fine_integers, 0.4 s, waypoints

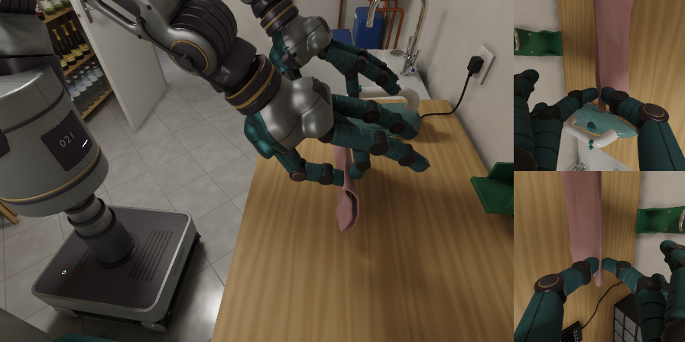R 996 -202 1090, 60 13 -79, 79 -2 61, 2, tips 0 -14 233, 37 125 232, 0 16 235, -37 124 232. L 996 23 1091, 59 -22 -78, -79 1 -61, 1, tips 0 16 229, 37 -125 232, 0 -13 232, -37 -124 232. Camera 934 -614 1489, -19 70 -69, 98 17 -9
99592,-20216,109038,18640,19075,7654,209,0,-1403,23252,3685,12466,23197,0,1636,23501,-3685,12444,23182,99585,2298,109105,-18228,19956,-8550,85,0,1569,22944,3685,-12451,23213,0,-1345,23162,-3685,-12383,23232

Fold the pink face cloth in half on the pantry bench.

99608,-20206,109039,18634,19076,7654,0,0,-281,22768,3685,12420,23218,0,4,22845,-3685,12450,23175,99566,2340,109118,-18237,19959,-8545,0,0,-614,21846,3685,-12419,23226,0,2062,21299,-3685,-12393,23224
